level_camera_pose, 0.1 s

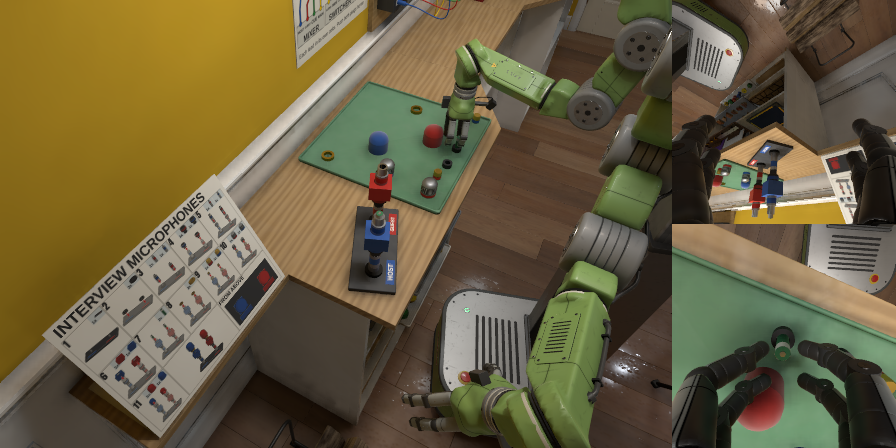R 345 893 1101, 0 100 0, -11 0 -99, 27, tips 19 -21 147, 18 21 147, -18 21 146, -18 -22 147. L 193 765 295, -18 87 47, -94 0 -35, 126, tips 18 74 147, 18 -74 147, -18 -74 147, -18 74 147. Base. Camera 946, 0 76 65, 100 0 0
R586723525500600500489500401027t500500500i500500500m500500500r500500500 L548691324482587547406500465126t500500500i500500500m500500500r500500500 B500500500

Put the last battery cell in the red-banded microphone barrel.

R586723525500600500489500401025t500502500i500498500m500498500r500502500
